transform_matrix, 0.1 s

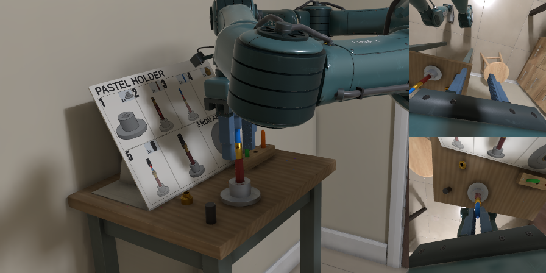R 450 16 180, 0 0 -100, 25 -97 0, 11. L 346 249 211, 0 0 -100, 19 98 0, 48. Base. Camera 29 966 484, 44 -84 -31, -89 -45 -6
right matrix: 0.968 0.252 0.001 0.450 0.252 -0.968 0.000 0.016 0.001 0.000 -1.000 0.180; gripper: 0.011
left matrix: -0.981 0.192 0.001 0.346 0.192 0.981 0.002 0.249 0.000 0.002 -1.000 0.211; gripper: 0.048
base: 0.000 0.000 0.000

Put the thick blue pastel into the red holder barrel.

right matrix: 0.968 0.251 0.001 0.450 0.251 -0.968 0.000 0.015 0.001 0.000 -1.000 0.176; gripper: 0.008
